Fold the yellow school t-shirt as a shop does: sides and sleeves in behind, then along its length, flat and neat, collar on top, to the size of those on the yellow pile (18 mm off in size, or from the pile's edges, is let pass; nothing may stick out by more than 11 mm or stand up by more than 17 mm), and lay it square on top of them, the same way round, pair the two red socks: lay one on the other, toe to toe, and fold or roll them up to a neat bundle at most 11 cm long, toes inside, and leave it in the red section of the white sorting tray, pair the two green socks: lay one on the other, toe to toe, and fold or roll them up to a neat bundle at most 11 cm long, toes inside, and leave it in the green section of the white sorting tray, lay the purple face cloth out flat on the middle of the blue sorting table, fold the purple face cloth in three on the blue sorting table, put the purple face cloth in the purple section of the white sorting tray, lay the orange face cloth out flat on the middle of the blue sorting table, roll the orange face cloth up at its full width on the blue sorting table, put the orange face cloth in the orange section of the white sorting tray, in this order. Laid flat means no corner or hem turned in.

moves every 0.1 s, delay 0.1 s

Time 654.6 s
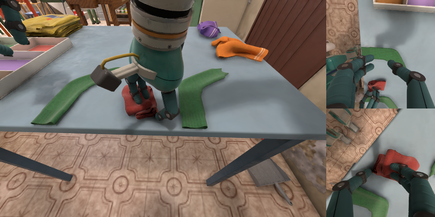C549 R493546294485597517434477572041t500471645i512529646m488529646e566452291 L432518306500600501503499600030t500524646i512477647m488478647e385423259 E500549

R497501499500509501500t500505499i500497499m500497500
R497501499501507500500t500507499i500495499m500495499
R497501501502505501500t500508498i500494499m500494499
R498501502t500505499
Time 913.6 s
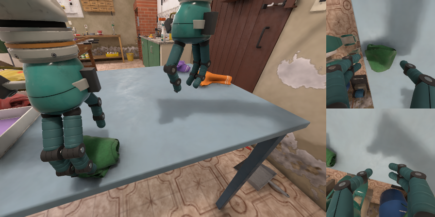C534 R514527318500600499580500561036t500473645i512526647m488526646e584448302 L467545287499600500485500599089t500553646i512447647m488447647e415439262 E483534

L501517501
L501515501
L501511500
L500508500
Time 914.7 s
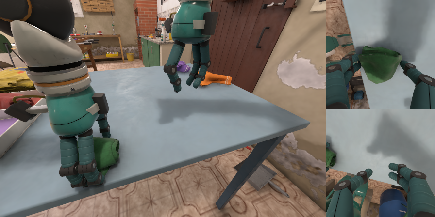C534 R514527318500600499580500561036t500473645i512526647m488526646e584448302 L467552287499600500485500599088t500553646i512447647m488447647e417444264 E483534

Lt500497500
Lt500499500i500504500m500504500
Li500503500m500503500
Lt500502500i500501500m500501500
Lt500498500i500503500m500503500
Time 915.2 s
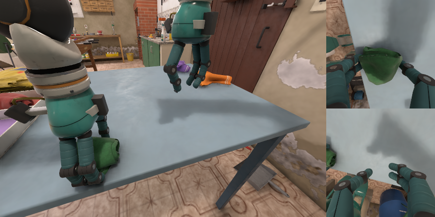C534 R514527318500600499580500561036t500473645i512526647m488526646e584449302 L467553287499600500485500599079t500549646i512453647m488453647e417444264 E483534

Lt500494500i500506500m500506500
Lt500493500
L500501500t500494500i500505500m500506500
Lt500496500i500505500m500505500
L500501500
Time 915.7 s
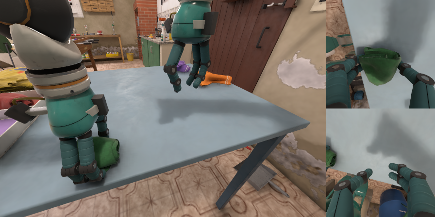C534 R514527318500600499580500561036t500473645i512526647m488526646e584449302 L467553287499600500485500599066t500542646i512459647m488459647e417444264 E483534

L500501500t500499500i500501500m500501500
Lt500502500i500498500m500498500
Lt500503500i500496500m500496500
L500501500i500496500m500495500
hold
Lt500499500i500501500m500499500
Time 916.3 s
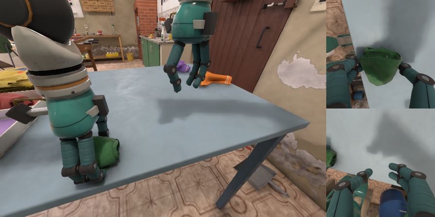C534 R514527318500600499580500561036t500473645i512526647m488526646e584448302 L467553287499600500485500599068t500543646i512458647m488458647e417445264 E483534

Lt500496500i500503500m500504500
Lt500492500i500506500m500507500
hold
Lt500493499i500506500m500507500
L500500501t500494499i500507500m500507500
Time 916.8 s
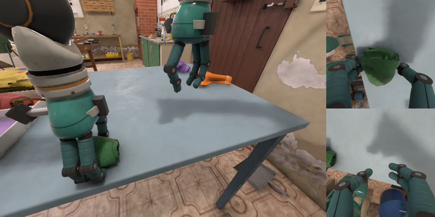C534 R514527318500600499580500561036t500473645i512526647m488526646e584449302 L467553287500600499485501599057t500537646i512462647m488463647e417445264 E483534

Lt500495499i500507499m500507499
Lt500495499i500507499m500507499
Lt500495499i500506499m500506499
L500500500t500495500i500505500m500505500
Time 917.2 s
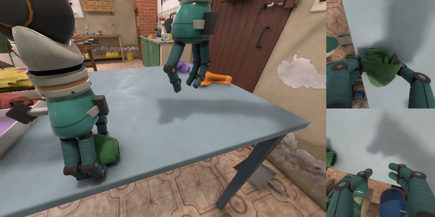C534 R514527318500600499580501561036t500473645i512526647m488526646e584449302 L467553287499600500485500599045t500531645i512469646m488469646e417445264 E483534

L500501500t500495500i500504500m500504500
Lt500497500
L500501500i500502500m500502500
hold
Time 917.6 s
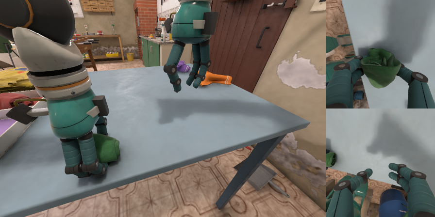C534 R514527318500600499580500561036t500473645i512526647m488526646e584448302 L467554287499600500485500599035t500526645i512474646m488475646e417445264 E483534

Lt500501501
Lm500500501
Li500500501
hold
Lt500498501i500502501m500502501
L500501500t500497500i500502500m500502500
Lt500493498i500505499m500505499
L500500500t500493498i500506499m500506499
Li500505499
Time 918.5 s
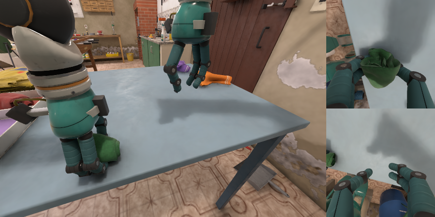C534 R514527318500600499580501561036t500473645i512526647m488526646e584449302 L467553287499600500485500599029t500523645i512477646m488477646e417445264 E483534

L500500501t500496499i500504499m500504499
L500501500t500496499i500503499m500503499
Lt500497500i500503500m500503500
L500501500
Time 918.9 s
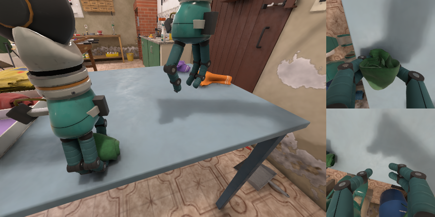C534 R514527318500600499580500561036t500473645i512526647m488526646e584448302 L467554287499600500485500599019t500518644i512481646m488482646e417445264 E483534

Lt500498500i500503500m500503500
L500501500
Lt500499500i500502500m500502500
Li500501500m500501500
Lt500501500i500499500
Lm500500501
Lt500501501
Lm500499501
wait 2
L500500500t500499500i500501500m500501500
Lt500496499i500504500m500503499
Lt500495498i500504499m500504499
L499500500t500495498i500504499
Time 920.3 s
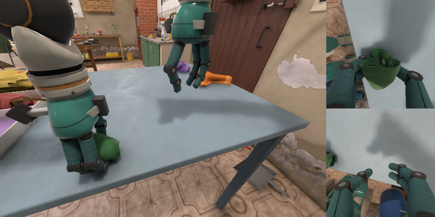C534 R514527318500600499580501561036t500473645i512526647m488526646e584448302 L467553287499600500485500599018t500518645i512482646m488483646e417445264 E483534

L499499500t500495499i500504499m500504499
L500496500
L501494500
L500491501t500496499
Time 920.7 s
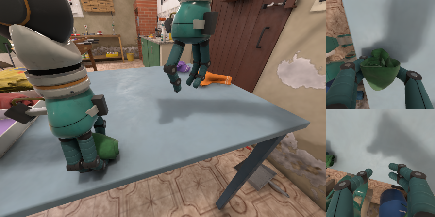C534 R514527318500600499580500561036t500473645i512526647m488526646e584448302 L467553287499600500485500599014t500516644i512484646m488484646e416444264 E483534

L499489501i500504499m500504499
L498486501
L497484501
L496482502
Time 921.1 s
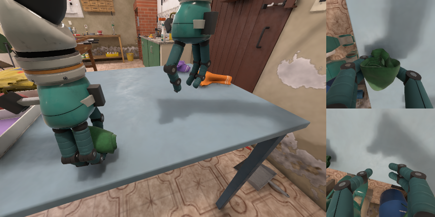C534 R514527318500600499580500561036t500473645i512526647m488526646e585448302 L466547287499600500485500599014t500515644i512484646m488485646e415440262 E483534

L496482503t500497499i500502499m500503499
L495484502i500502500m500502500
L495485502t500498500
L495488502i500502500
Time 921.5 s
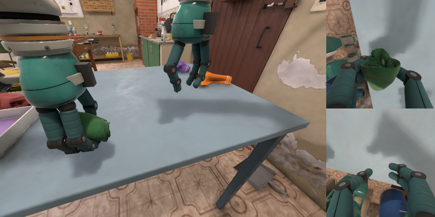C534 R514527318500600499580501561036t500473645i512526647m488526646e584448302 L464540288499600500485500599014t500515645i512484646m488484646e412436259 E483534

L496491502t500498500
L497495501t500498500
L499498500t500499500i500502500m500502500
hold
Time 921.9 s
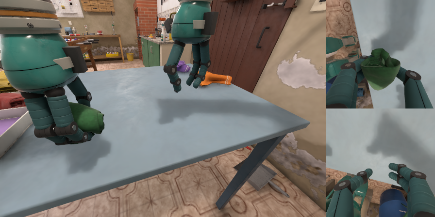C534 R514527318500600499580500561036t500473645i512526647m488526646e584449302 L463536289499600500485500599015t500516646i512484646m488484647e411435258 E483534

hold
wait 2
B502501500
B503503500
B504504500
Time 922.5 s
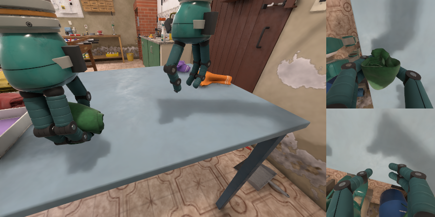C534 R514527318500600499580501561036t500473645i512526647m488526646e584449303 L463536289499600500485500599016t500517646i512484647m488484647e410435258 E483534

B505504500
B506505500
B507506500
B508506500
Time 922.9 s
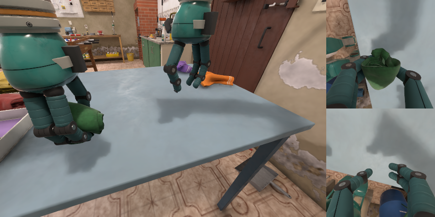C534 R514527318500600499580500561036t500473645i512526647m488526646e584449302 L463536289499600500485500599016t500517646i512484647m488484647e411435258 E483534

B508506500
B508507500
B508507500
B508506500
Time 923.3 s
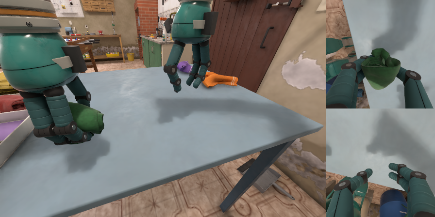C534 R514527318500600499580501561036t500473645i512526647m488526646e584449303 L463536289499600500485500599016t500517646i512484647m488484647e410435258 E483534

B507506500
B507506500
B506505500
B505504500
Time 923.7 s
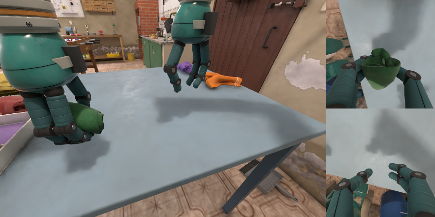C534 R514527318500600499580501561036t500473645i512526647m488526646e584448302 L463536289499600500485500599016t500517646i512484647m488484647e411435258 E483534

B504504500
B503503500
B502501500
hold
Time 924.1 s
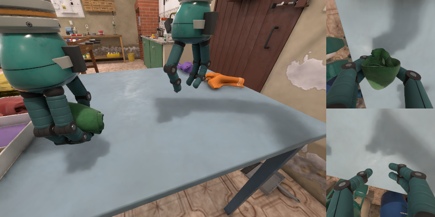C534 R514527318500600499580500561036t500473645i512526647m488526646e585449302 L463536289499600500485500599016t500517646i512484647m488484647e411435258 E483534

B501501500
B502502500
B503503500
B504503500
